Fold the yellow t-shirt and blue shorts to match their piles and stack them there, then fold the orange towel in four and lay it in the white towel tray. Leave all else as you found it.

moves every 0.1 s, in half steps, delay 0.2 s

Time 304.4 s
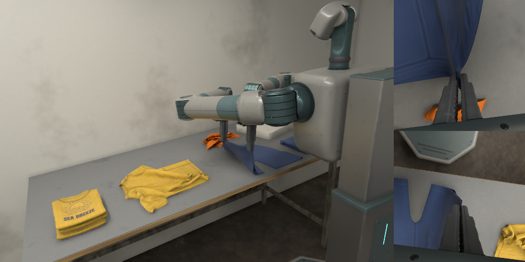C520 R552634535492600496413492451003e610572603 L525650605493600496413492451006e485579536

R576472538497500505500 L541482521497500506500
R578476540497500505500 L543482520497500506500
R578482542497500505500 L543486522497500506500e546486538
R578488542497500505500 L546490524
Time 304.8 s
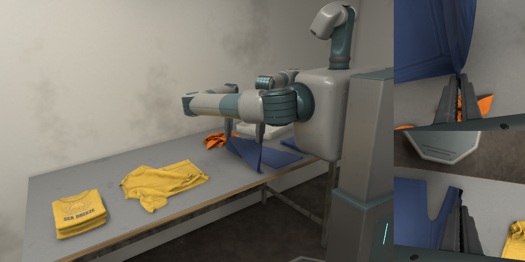C520 R564629542489599494414488451003e624570610 L531647608489599494414487451006e491577542

R580494541497500505500 L545494522497500506500
R580500539497500505500 L543496522497500506500
R578506540497500505500 L543500522497500506500
R576510540497500506500 L543502522499500506500
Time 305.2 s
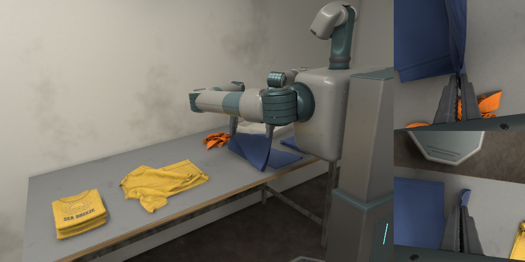C520 R577627550486599492414484451003e642571616 L539646612486599491414483451006e499575549

R574516540497500506500 L543506520499500506500
R574522540497500505500 L541510519499500506500
R572528539497500505500 L539512519497500506500
R569532535497500505500 L537514519
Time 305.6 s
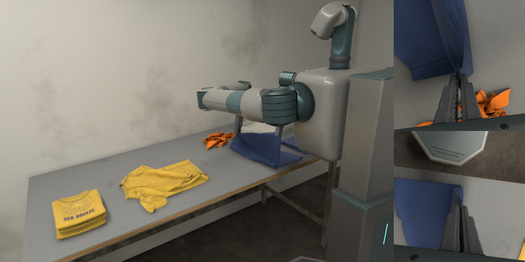C520 R589630557482598490415480452003e663576619 L546647616482598490415480451006e508576554

R565538533497500505500 L535516517497500506500
R561542532497500505500 L532520516
R556546529499500504500 L530522514497500506500
R552550527499500506500 L530524514
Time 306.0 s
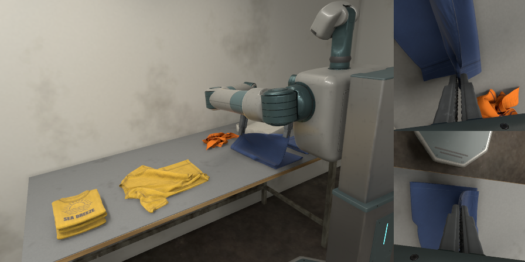C520 R601636563480597488416476452003e683582618 L552650620479597488416476452006e517577558

R548554524499500506500 L528528512499500506500
R543558522497500506500 L524530511499500506500
R537560519497500506500 L519532507499500506500
R530560516 L515530506497500506500
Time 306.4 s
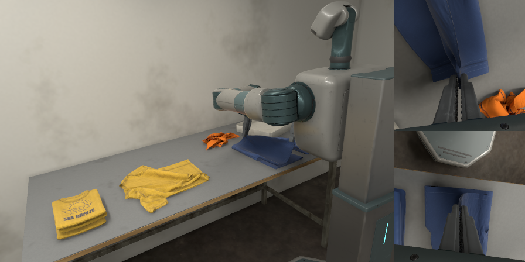C520 R609645568476596486417472452003e701588613 L557655622476596486417472452006e525580561

R519542509 L510520503
L506510501
R502506500500500502500
hold
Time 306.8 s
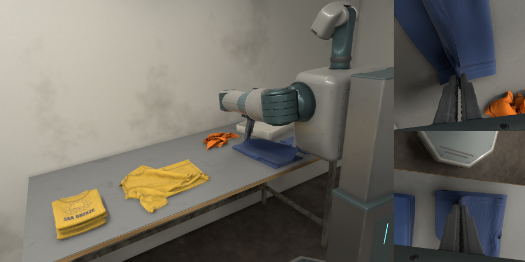C520 R613653570474595485417470453003e710592608 L559659624473595484418469453006e531583563

hold
hold
hold
L497498496e505492503
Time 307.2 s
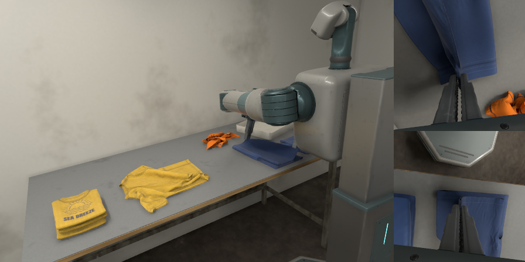C520 R613654571473595485417470453003e710592608 L559660624473595485418469453006e531583563

R497498494 L495498497e505494503
R495498495
hold
L497498496
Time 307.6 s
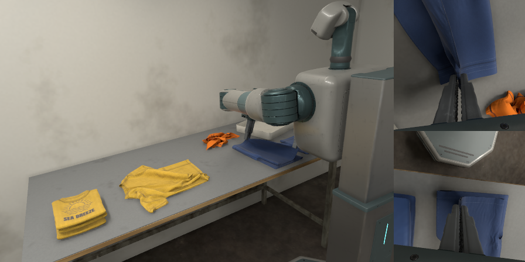C520 R613654570473595485417470453003e710592608 L559660624473595485418469453006e531582563

hold
hold
R504518497498500502500 L499508496
R508536499 L499516496498500502500
R512550498497500505500 L501524496499500504500
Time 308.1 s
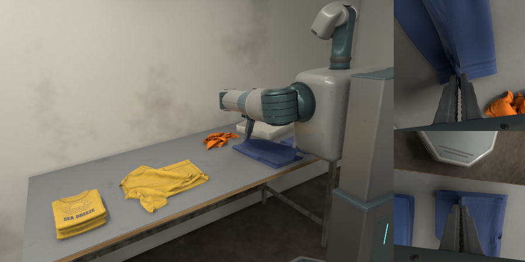C520 R613654570473595485417469453003e710593608 L558660624473595485417469453006e531582563

R512550498e530518480 L502524498497500505500
R512544498499500504500 L502522498499500504500
R510538499 L500518498
R506524497 L499512496500500502500
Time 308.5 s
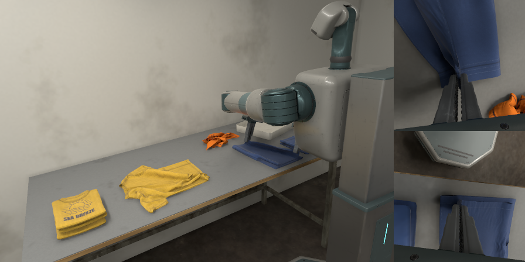C520 R615663570471594483418467453003e715596604 L559664624471594483418466453006e534584563

hold
hold
hold
hold
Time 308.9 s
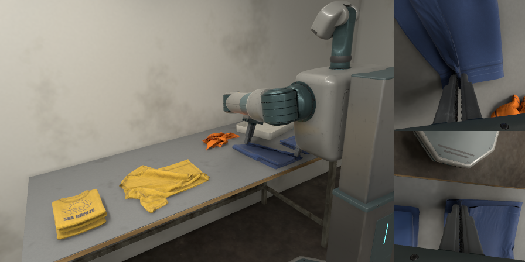C520 R615666571470594483418466453003e717597603 L559666624470594483419466453006e535585563

hold
R502498498498500500514 L500498498500500500508
R504496499500500500519 L502496500500500500516
R508494503502500498500 L506496503501500496500
R511494507505500493500 L513494504503502494500
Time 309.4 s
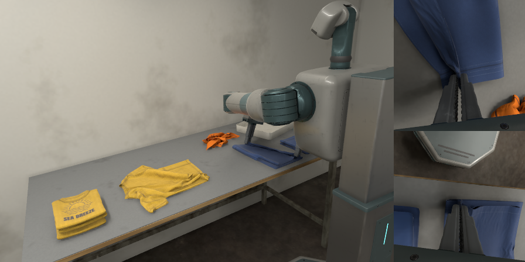C520 R616666570470594483418466453022e717597603 L559666624470594483419466453022e536585564

R515494508505500491500 L517494508505500491500
R519496509505500489500 L522496511507500489500
R524498511507500489500 L524498513507500489500
R524498511507500489504 L526498513507500489504
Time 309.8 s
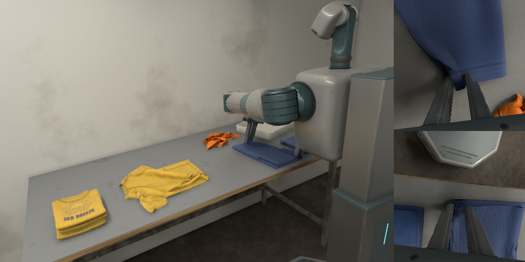C520 R618665572474595485417470453022e717596603 L561665625474595484417469453022e536585564

R524494511507500489500 L526494511507500489500
R521488509507500489504 L526488511507500489504
R517476508507500489500 L519476507507500489500
R513464506507500489505 L515464506507500489505
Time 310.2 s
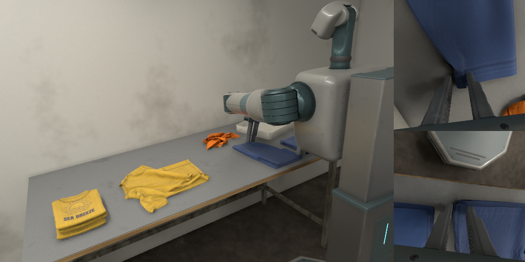C520 R622665574479597488416476452030e717594604 L566665628480597488416476452030e536585563

R509448505506500487500 L511446505509500489500
R506440503508500487500 L506440501508500487500
R504452499 L502452500
R502472498503500494500 L500472498
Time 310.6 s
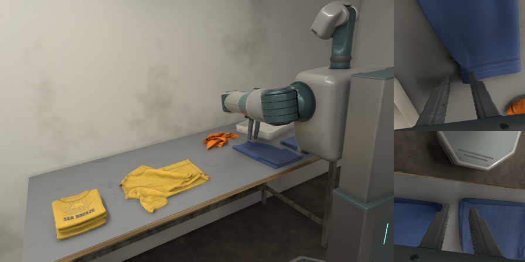C520 R624659576486599492414484451035e713590607 L568659629486599492414484451035e531582563

Le500492500
hold
hold
hold
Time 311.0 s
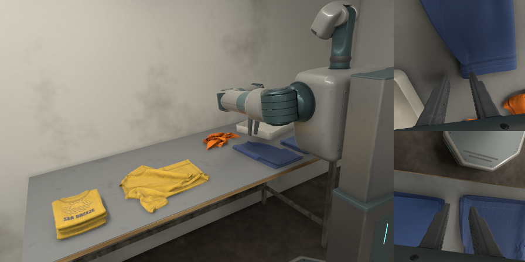C520 R625654576489599494414488451035e711588609 L569654629489599494414487451035e529581563

R491496509500504500504 L491496491502506498504
R485492522498510498500 L482494488502512498500
R479490535496516499500e493486507 L473492483503516495500
R475488542496518499500 L470492484503518495500
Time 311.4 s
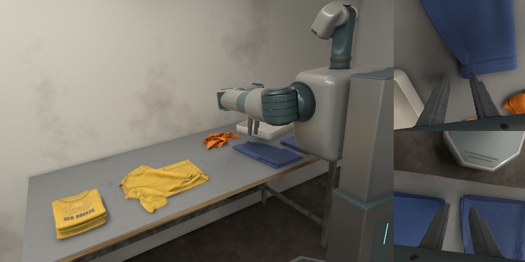C520 R624654577489599494413488452039e711588609 L568654629489599494413488452039e527580562

R474488546496520499500 L467490482503520495500
R470488549494522499500 L467490480503524495500
R469488551494524499500 L467490480503526494500
R467486551494524497505 L465490479505526493505
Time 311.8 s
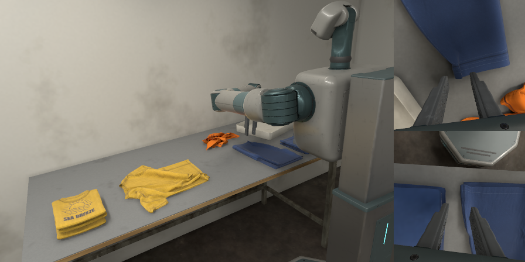C520 R620652584490599492409487462039e709586610 L563653627491600497408491462039e518580559

R463486554494526497500 L463492479505528493500
R461488554494528497500 L462494477505530493500e446498471
R461490554494530497500 L462494477505532493500e448496471
R459492554494530497500 L463494479505532493500
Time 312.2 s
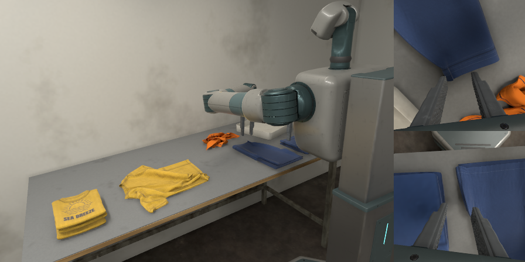C520 R615650593490599489404488476044e704585612 L557652624495600502403495477044e508580554

R457492554494532497500 L465494479505534493500
R455492555494532497500 L465496479505534491500
R453492553494532497500 L467498480505536491500
R453494551494534497504 L469500482507536491504
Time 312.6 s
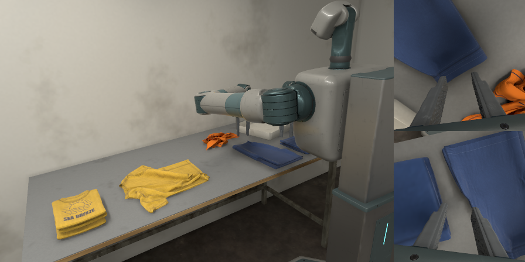C520 R608649603490599486401489494044e698585614 L551651620499600505400499496044e499580548

R450496549494534497500 L471500482507536493500
R450498547492536499500 L471502482507536493500
R449500543492536499500 L473502483507538493500
R449504539492536497500 L476504485507538491500
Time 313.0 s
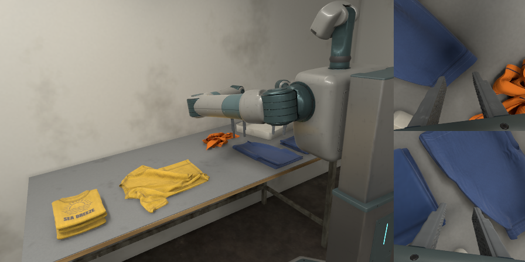C520 R600649612489598484401491514048e691585616 L546652618505599509401504517048e492581542

R448506535494536497500 L480506487507538491500
R448508531494534497500e447502507 L482510488505536491500
R450508529494534497500 L486510490505536491504
R451510527492534497505 L487510492507536493500
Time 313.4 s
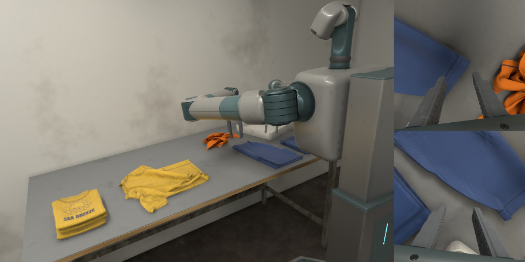C520 R591650619487597481406494535048e682586617 L542653616512599510408507538048e487584537

R451512523492534497500 L491510493507536493500
R452512521492534497497 L495512493507534493500
R454514516494534497500 L495514495505532493500e495512491
R455516512494532499500 L497514494505530493500e497510494
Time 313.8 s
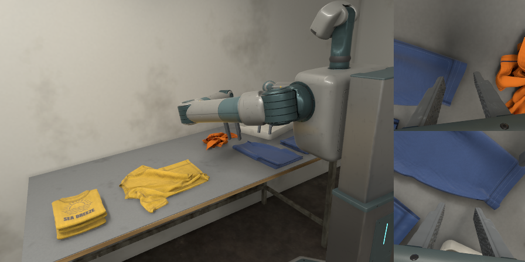C520 R582652623485597478415499553053e674587618 L540655615519598511419509557052e484586534

R457518508494530499500 L499512496505530493503
R456518506494530499500 L502514498505528493500
R458518504494528497500 L502514498505528493495
R460516502494526497500 L504514497505526495500
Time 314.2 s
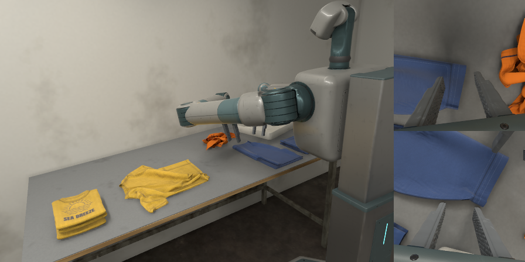C520 R575655625483596477426503567050e668589617 L540657614524597509431511571055e483588532

R464516499496524499500 L504514499505524495500
R465516497496524499500 L506512499505522495500
R469516496496522499500 L506510501503520495500
R469516496496520499500 L506510499504516497500
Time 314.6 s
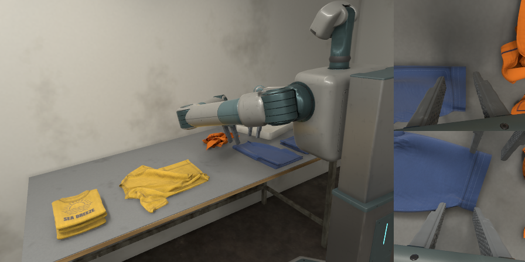C520 R568658626481595476437507578050e662591617 L540660614529595508442511581050e484590532

R471514496496518499500 L504506499502510498500
R477512497496516499500
R485508496498512500500
hold
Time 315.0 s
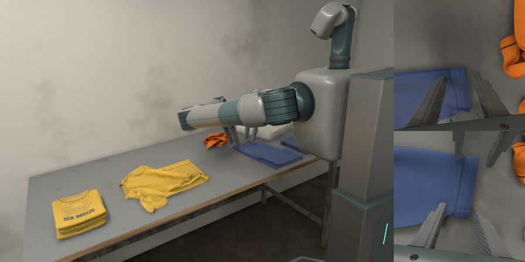C520 R563661626479595476447510584050e658593616 L541662615531595507450510586050e485592532

hold
R500498498
hold
hold
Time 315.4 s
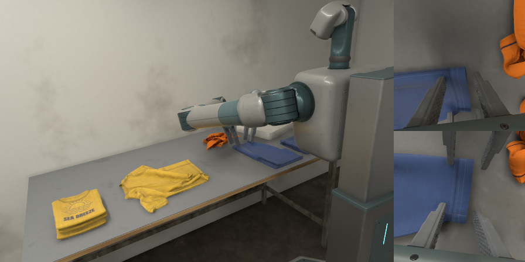C520 R561662625478595476451510586050e657594616 L541662615532595507450510586050e485592532

R502508498 L502508498
R501516496 L504518497
R503522495 L506522497
R503520495 L506520497
R503516495 L506516497
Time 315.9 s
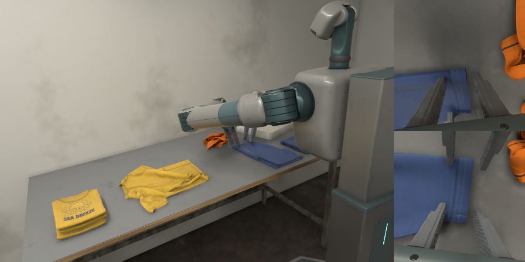C520 R561664625478595476451510586050e657595615 L541665614532595507450511586050e485593532

R501512496 L504512497
R501508496 L504510499
R502506498 L502506500
hold
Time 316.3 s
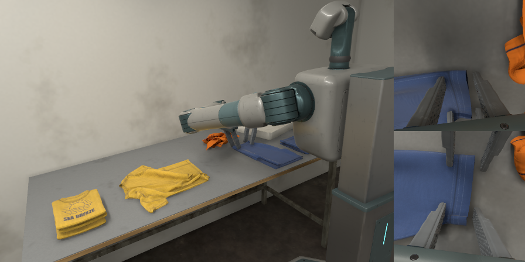C520 R561667625478595476451510586050e657596615 L542667614532595507450510586050e486595532

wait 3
R500498498
L502500498
L504500497
hold
hold
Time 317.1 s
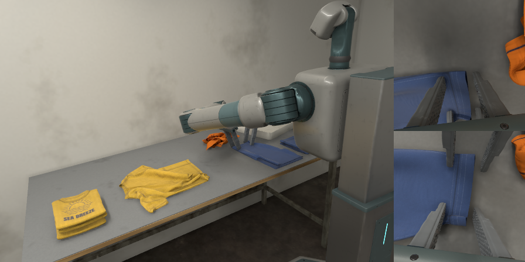C520 R561667625478595476451510586050e657597615 L542668614532595507450510586050e486595532

hold
R501498496500500500495 L502498498500500500494
R503498495500500500489 L503498495500500500489
R505498493 L503498494
R505498493500500500494 L503500494500500500494
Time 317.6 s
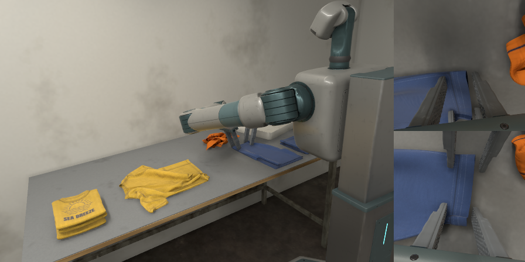C520 R562667624478595476451510586039e657597615 L542668614532595507450511586039e486595532

R505498493 L505500493
R503498494500500500494 L505500493500500500493
R503498494 L505500491
R503498492500500500494 L503500492502500500495
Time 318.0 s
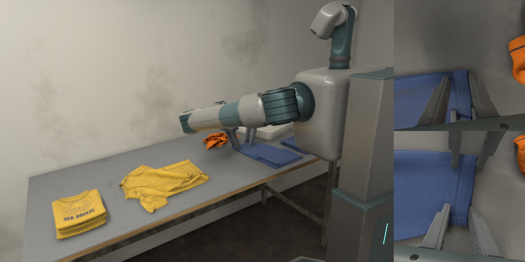C520 R562667624478595476451510586027e658597615 L543668613532595506450511586027e486595532

R505498491 L503500492
R505500491500500500494 L503500492500500500493
R505500491 L505500491
R505502491500500500493 L503500494500500502494
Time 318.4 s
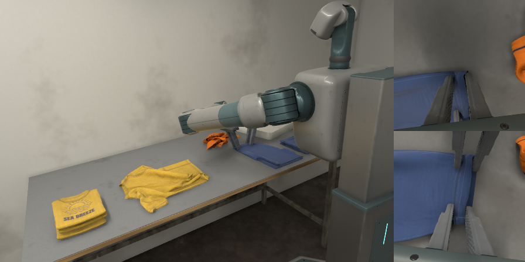C520 R563667623478595476451510586017e659597615 L543667612532594507450510586016e485595531

R505502491 L503500492
R505502491500500498493 L503500492500500500495
R505502491500500498493 L505502491
R505500491500500498494 L505502491500500500494
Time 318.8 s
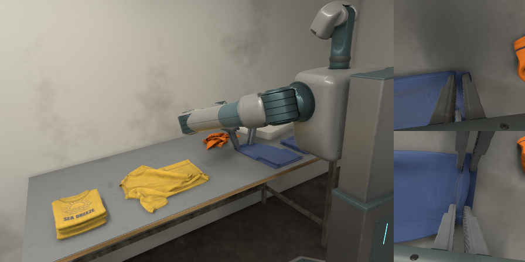C520 R563667622478595476451510586012e660597615 L544667612532595507450510586011e485595531

R505500491500500500494 L505502491
R507502491500500500494 L505502491
R505502491
hold
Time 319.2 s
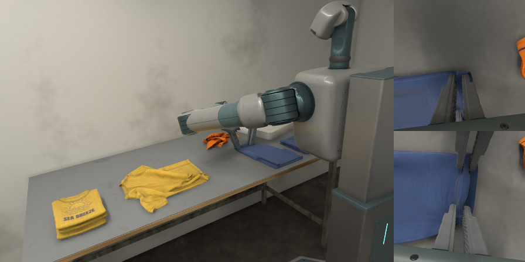C520 R564667621478595477451510587012e661597615 L544667611532595507450510586011e484595530

hold
hold
R503490495 L501490496
R503478495 L501476494500502502500e497482505
R503462494502500502500 L503460494502502502500
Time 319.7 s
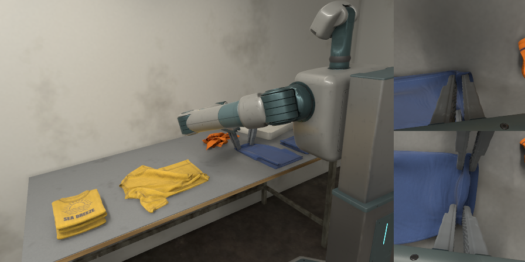C520 R564667621478595477451510587012e661597615 L545667611532595507450510586011e484595530

R503450492 L503448494
R507440489 L505442489502500502500
R508436485502498502500 L508436485505500503500
R512436482504498501500 L511436480
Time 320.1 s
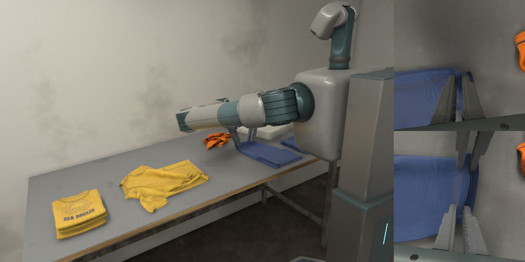C520 R564660620477595478451508587012e663594616 L545660610531595508451509587011e482591530

R511438480 L513436480504500501500
R511444478502500502500 L511444478502500502500
R511452480502500502500 L509454481
R508468487 L506468487
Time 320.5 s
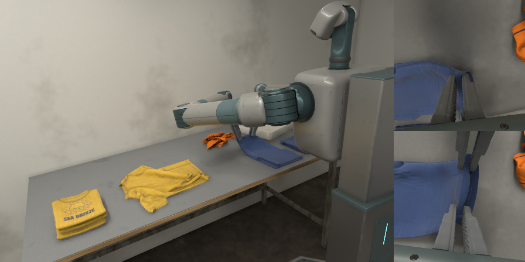C520 R566650617476595480450506587012e666589617 L547650607530595511450506587011e480586528

L505484491500500500500
R501494496
hold
hold
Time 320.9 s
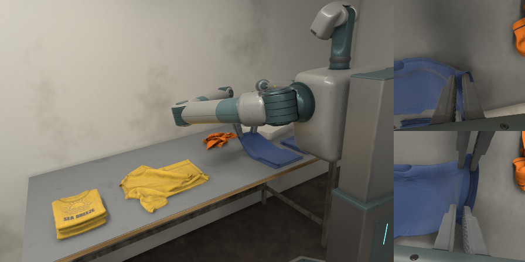C520 R567646615476595480450505587012e667587618 L548646605529595511450506587011e479584528

R503490494 L503490495
R507482489 L507480491502500502500
R508474487 L508472487
R510468484502500502500 L508468483
R510466483 L510466483e494480497
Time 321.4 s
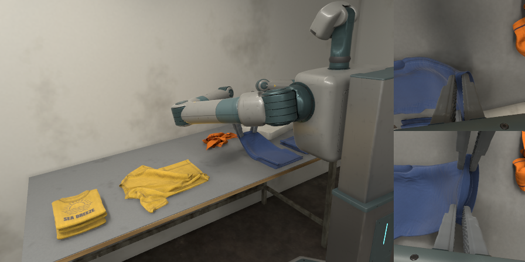C520 R567644614476595480450505587012e668586618 L548645604529595511450505587011e478583528

R509464481 L509462481
R511460480 L511460480502500500500
R511458478 L511458478
R513454478502500500500 L511454476502500502500
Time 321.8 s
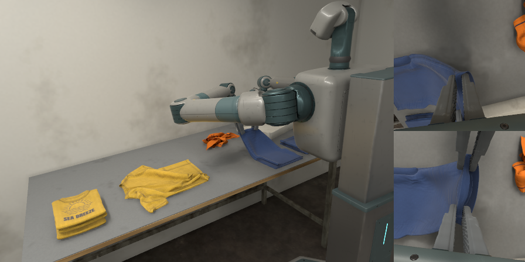C520 R569639612475595481450504587012e670583619 L550639602529595512450504587011e477580527

R513450476502500502500 L513452476
R515448476502500502500 L515450474
R515446474 L515446474502500502500
R517444473502500500500 L515444474
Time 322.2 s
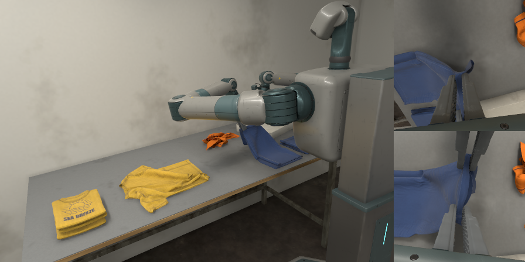C520 R571631608474595482450503587012e672580619 L551632598528595513450503587011e476576526

R517440473502500502500 L514442472
R516438472e508460503 L516440472502500502500
R518436469502500502500e510462503 L518436469
R518434467e504462501 L518434467
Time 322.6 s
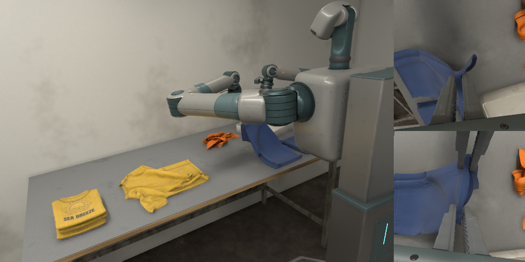C520 R573622604474595484451501587012e674574620 L554623594527595514450501587011e475571526

R519430465e504462501 L518430467
R519426463 L519426463e497452496
R521420461 L521420461
R523412461 L523412459
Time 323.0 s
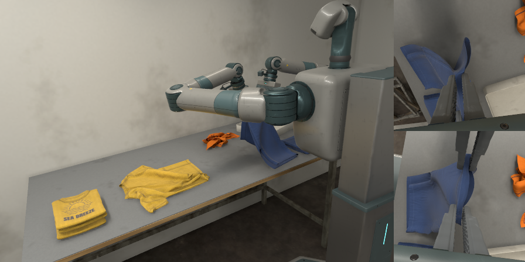C520 R576611599473595485451500587012e676567620 L557612589527595515450500587011e475563526

R525410458 L525408458
R525412458 L525412458
R521418461 L523418461
R518428467 L518428467
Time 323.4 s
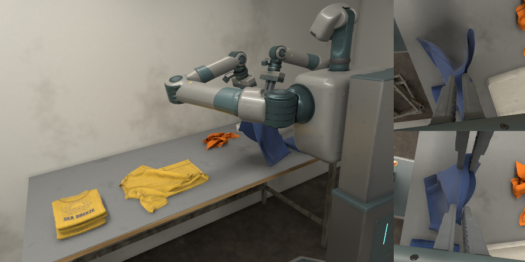C520 R580597593473595485451500587012e676559620 L561597582527595515450500587011e476554525

R515440474 L515438474
R512454484500498500500 L512454486
R514466496 L516466498
R524474513e522484497 L526474513502500500500
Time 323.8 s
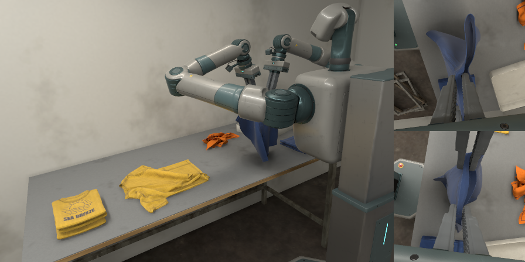C520 R583585588473595485451500587012e676552619 L563586578527595515450500587011e477547525

R538480525 L538478525
R554482539 L554482537
R565484548 L565486546
R574486554500498500500 L574486552502498500500
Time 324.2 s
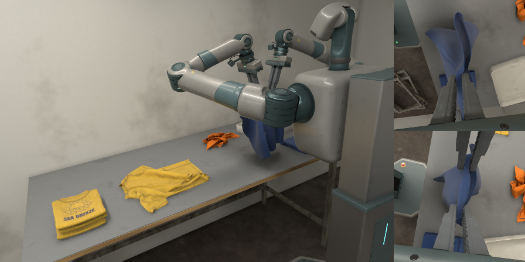C520 R587581590473595484450500587012e682550618 L568581580527595515450500587011e482543530

R579488558 L576488556
R580490556 L579488558
R578490554 L578490556502498500500
R574492550 L574492550e574484550
